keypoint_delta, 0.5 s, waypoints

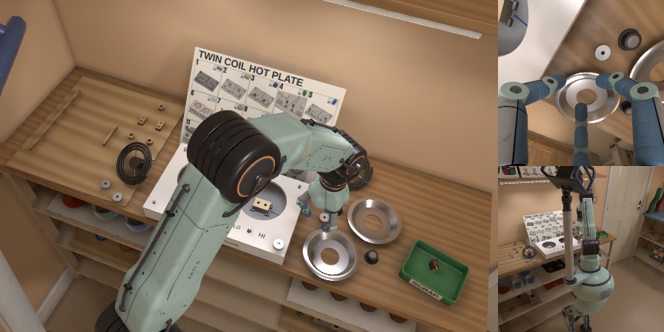R 223 940 552, 0 100 0, 97 0 -25, 43, tips 0 -30 146, 26 15 146, -25 15 147. Base. Camera 1030, 4 80 60, 100 -5 0

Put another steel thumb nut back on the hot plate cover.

R543532529505500448497499553t500500500i500500500m501501500 B500500500
